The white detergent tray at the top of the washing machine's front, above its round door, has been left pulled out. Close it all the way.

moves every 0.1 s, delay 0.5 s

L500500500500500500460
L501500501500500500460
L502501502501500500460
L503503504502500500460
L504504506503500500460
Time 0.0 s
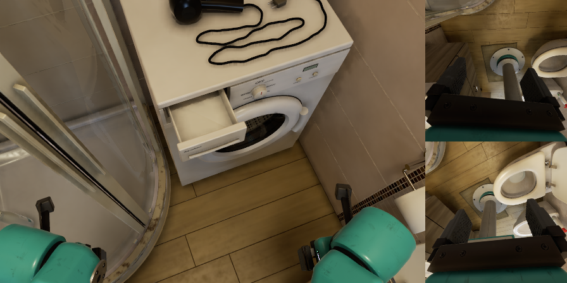C568 R554674260500600500599500512094 L432678257500600500599500513094

L506505508504500501460
L508506509505500501460
L510508511506500501460
L511510514507500501463
L512511516507500501500
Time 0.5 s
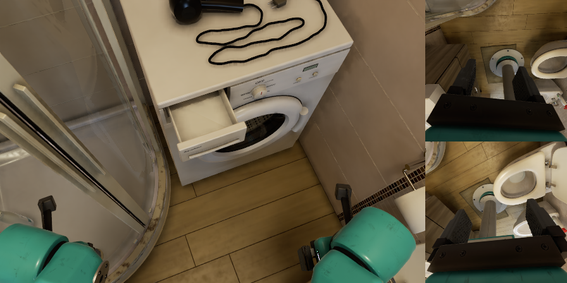C568 R554674260500600500599500512094 L433678258500600502599499513060

L513511518508499501500
L515512518509499501500
L515512519510500502500
L516513521511500502500
L517514522511500501500
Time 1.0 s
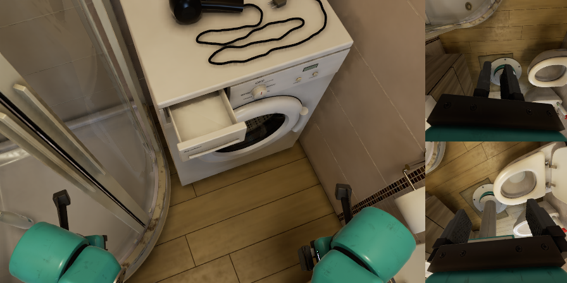C568 R554674260500600500599500512094 L439683265499599513599500513015

L517514522511500501500
L516514521510500502500
L516513521510500502500
L516513521511500501500
L516513520511500501500
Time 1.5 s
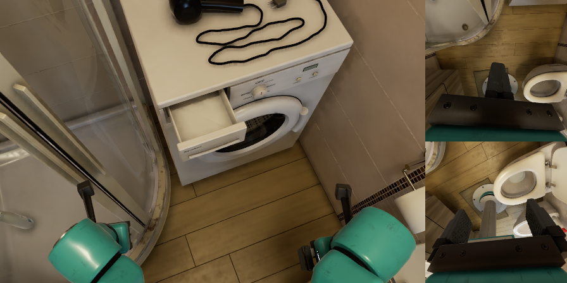C568 R554674260500600500599500512094 L447690275496595530599500513000

L517515522511500501500
L519516524512500501500
L519516525513500501500
L519515525513500502500
L519515525513499502500
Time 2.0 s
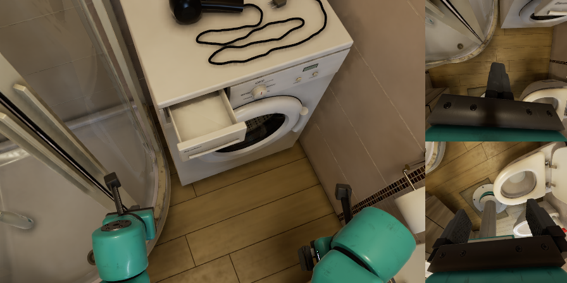C568 R554674260500600500599500512094 L457697287493588547599501514000

L519514525512499501500
L518514524512500501500
L517514522512500502500
L517514521511500502500
L517512520510500502500
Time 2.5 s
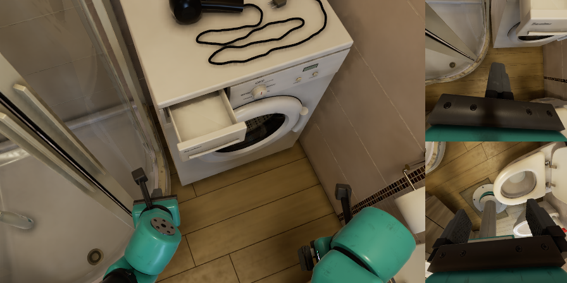C568 R554674260500600500599500512094 L467706299490575565599501514000

L515511519510500501500
L515511518510500501500
L514510516509500501500
L513509514507500501500
L510508512506500501500
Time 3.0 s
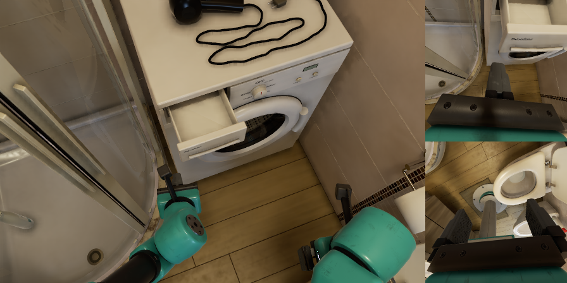C568 R554674260500600500599500512094 L477713311488560579599500515000

L509508511506500501500
L507506509505500501500
L506504507504500501500
L504503505503500500500
L503502503502500500500
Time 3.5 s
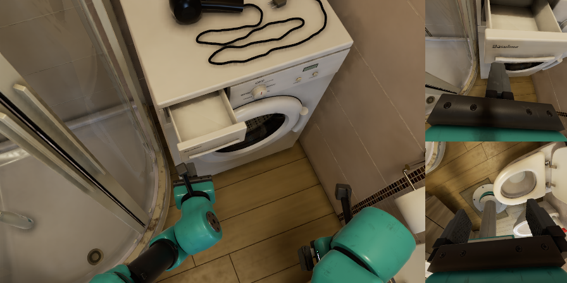C568 R554674260500600500599500512094 L485719320487547587599499515000

L501501502
hold
hold
hold
L499500501
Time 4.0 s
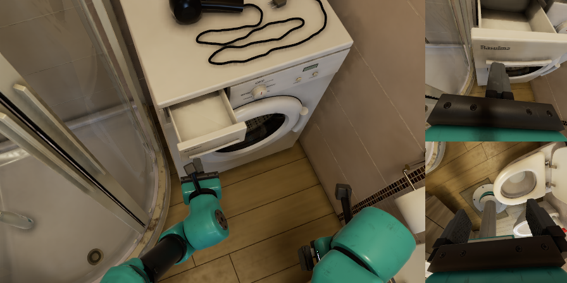C568 R554674260500600500599500512094 L489722324486540591599499515000

L499500503
L498500505
L498500505
L497500505
L498500505
L498500505
L498500505
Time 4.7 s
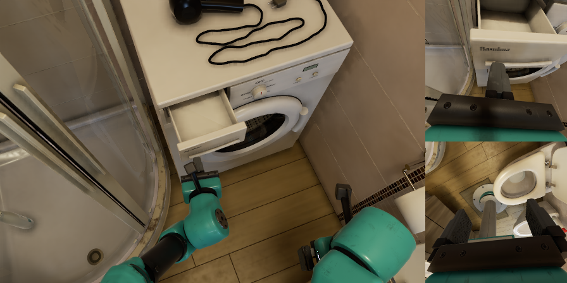C568 R554674260500600500599500512094 L489722325486539591599499515000

L498500505
L498500505
L498500505
L498500505
L498500506
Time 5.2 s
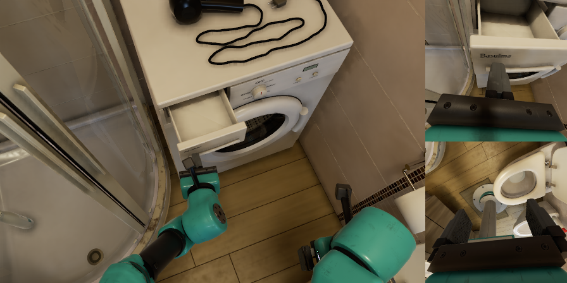C568 R554674260500600500599500512094 L487722328486539591599499515000

L498500507
L498500506
L498500506
L498500506
L498500506
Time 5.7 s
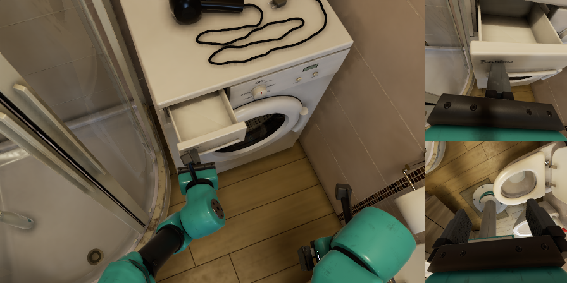C568 R554674260500600500599500512094 L486722331486539591599499515000

L498500506
L498500506
L498500506
L498500506
L498500506
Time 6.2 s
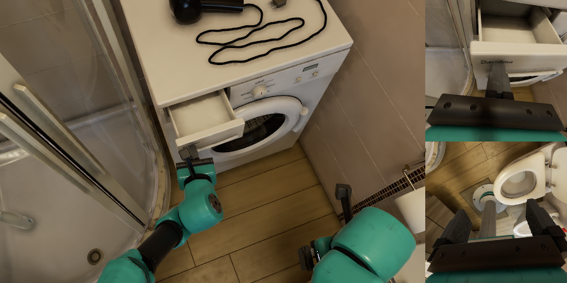C568 R554674260500600500599500512094 L485722334486539591599499515000

L498500507
L498500507
L499500506
L499500506
L498500506
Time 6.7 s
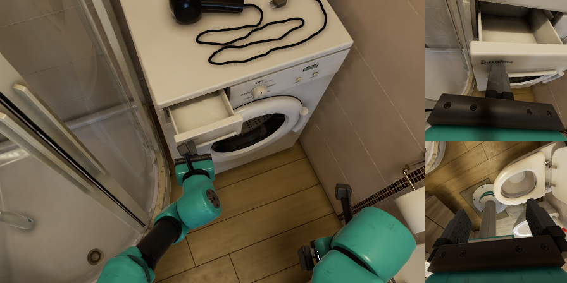C568 R554674260500600500599500512094 L484722337486539591599499515000

L498500506
L498500506
L498500506
L498500506
L498500506
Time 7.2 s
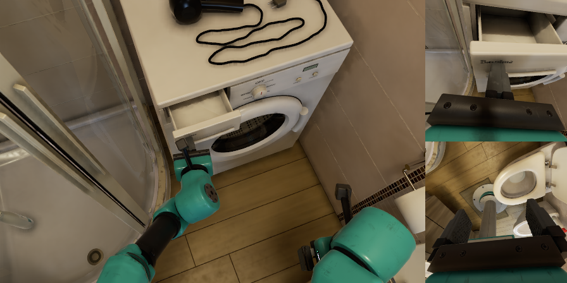C568 R554674260500600500599500512094 L483722340486539591599499515000

L499500506
L499500506
L499500506
L498500506
L498500506
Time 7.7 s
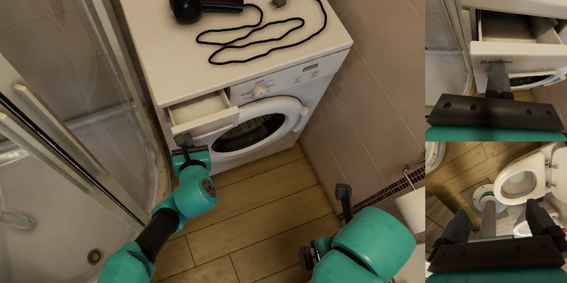C568 R554674260500600500599500512094 L482722343486539591599499515000

L498500506
L498500506
L498500506
L498500506
L498500506
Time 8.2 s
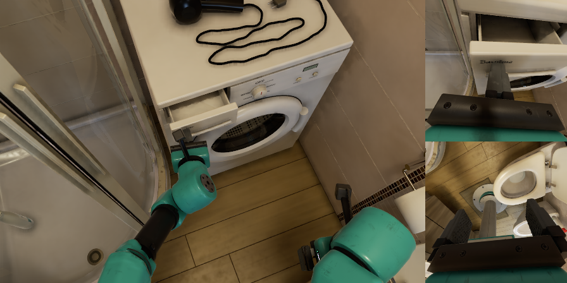C568 R554674260500600500599500512094 L481722346486539591599499515000

L498500506
L498500505
L498500506
L498500506
L498500506
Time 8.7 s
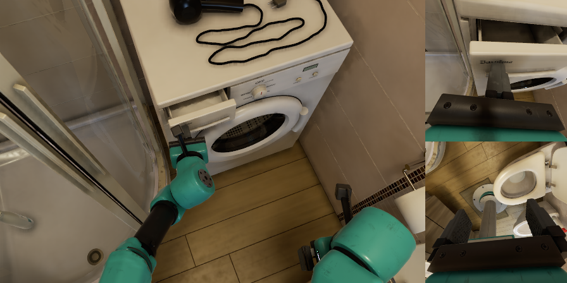C568 R554674260500600500599500512094 L480722348486539591599499515000

L498500506
L498500506
L498500506
L498500506
L498501506
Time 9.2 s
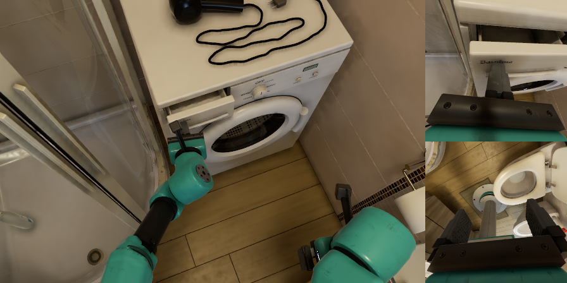C568 R554674260500600500599500512094 L479722351486539591599499515000

L498501506
L498501507
L498501506
L498501506
L498501506
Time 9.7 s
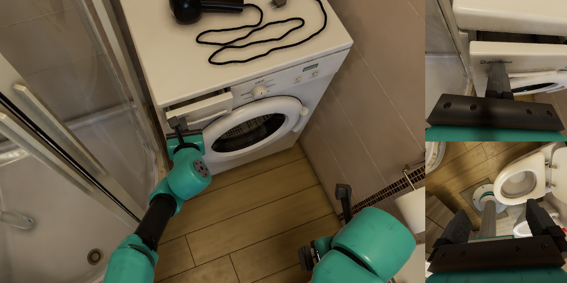C568 R554674260500600500599500512094 L478722354486539591599499515000

L498501506
L498501506
L498500505
L498500504
L499500503
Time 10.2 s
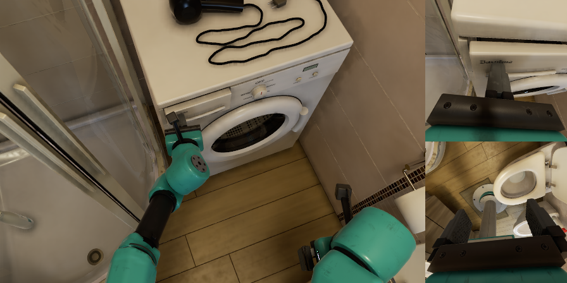C568 R554674260500600500599500512094 L477722357486539591599499515000

L499500502
L500500502
L499500503
hold
L499500503
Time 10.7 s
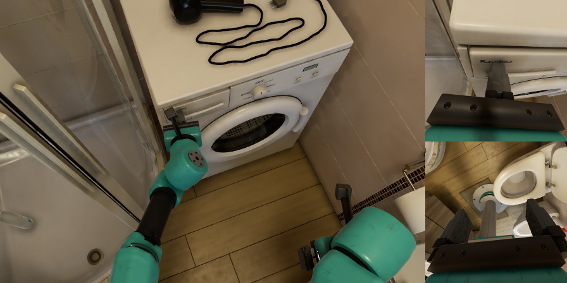C568 R554674260500600500599500512094 L476722360486539591599499515000

L499500503
L500500500
hold
hold
hold
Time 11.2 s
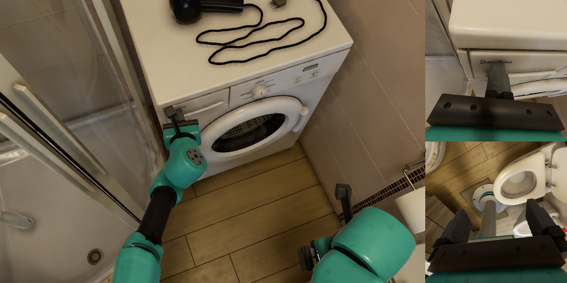C568 R554674260500600500599500512094 L476722361486539591599499515000

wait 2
L501499499
L501499497
L503498493
L504498489
L506497486
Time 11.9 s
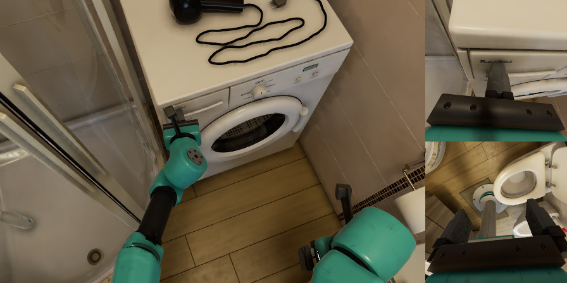C568 R554674260500600500599500512094 L476722361486539591599499515000

L506497484500500500540
L506496482500500500540
L506496481500500500540
L508495479500500500540
L508495478499500500540
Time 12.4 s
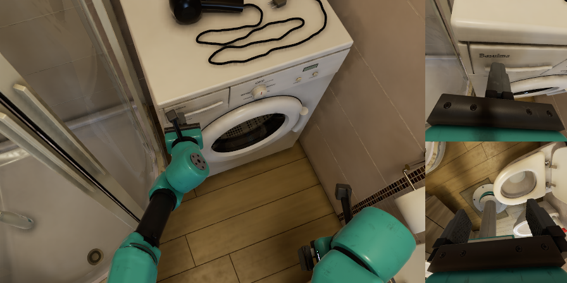C568 R554674260500600500599500512094 L477721357486539591599499515000

L508495479499500500540
L509495479500500500540
L508495480500500500540
L507495480500500500538
L506497482
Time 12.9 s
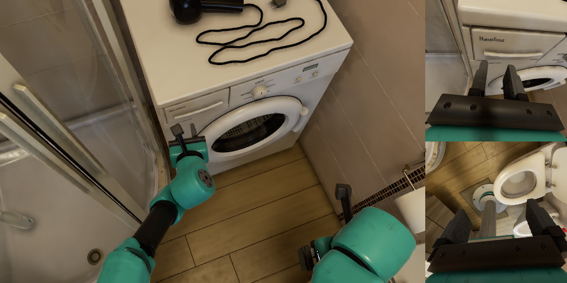C568 R554674260500600500599500512094 L481719346486539591599499515033

L506497483
L506498486
L505497489
L503498492
L502499495
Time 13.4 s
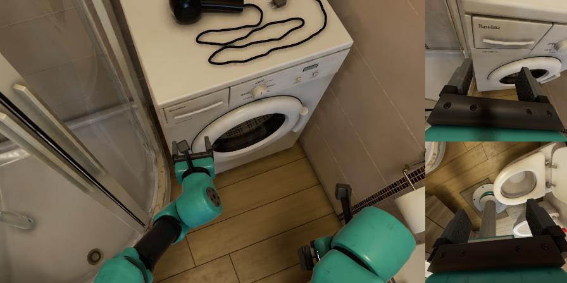C568 R554674260500600500599500512094 L485716335486539591599499515078

hold
hold
hold
hold
hold
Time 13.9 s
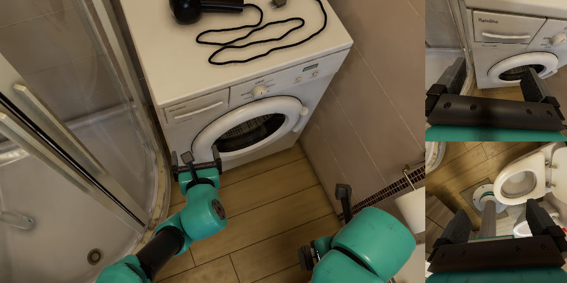C568 R554674260500600500599500512094 L487715328486539591599499515094

hold
hold
hold
hold
hold
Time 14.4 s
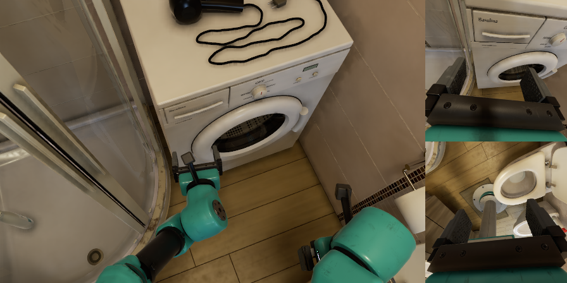C568 R554674260500600500599500512094 L487715328486539591599499515094

hold
hold
hold
hold
hold
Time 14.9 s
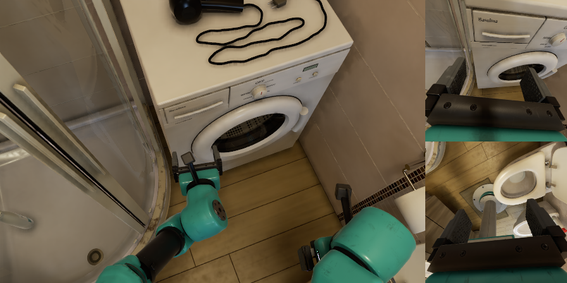C568 R554674260500600500599500512094 L487715328486539591599499515094

done
